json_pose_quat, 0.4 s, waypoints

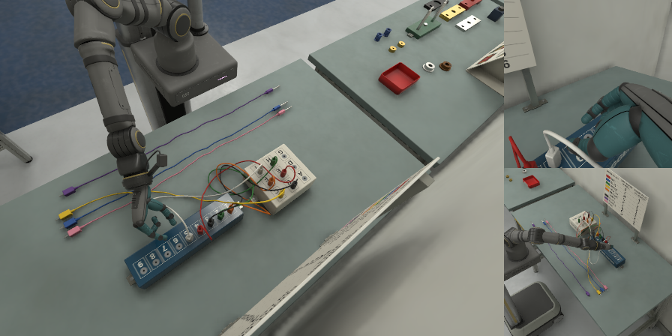R 583 -331 121, 66 33 -67, 48 -88 5, 14, tips 13 21 104, 13 58 106, 5 36 62. Base. Camera 804 -329 747, -33 36 -87, 62 78 10
{"arm": {"position": [0.583, -0.331, 0.121], "rotation": [0.081, -0.883, -0.236, -0.398], "gripper": 0.014, "thumb": [0.013, 0.021, 0.104], "index": [0.013, 0.058, 0.106], "middle": [0.005, 0.036, 0.062]}, "base": [0.000, 0.000, 0.000]}

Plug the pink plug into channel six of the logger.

{"arm": {"position": [0.550, -0.415, 0.139], "rotation": [0.089, -0.895, -0.371, -0.230], "gripper": 0.012, "thumb": [0.012, 0.021, 0.104], "index": [0.012, 0.057, 0.106], "middle": [0.005, 0.036, 0.061]}}
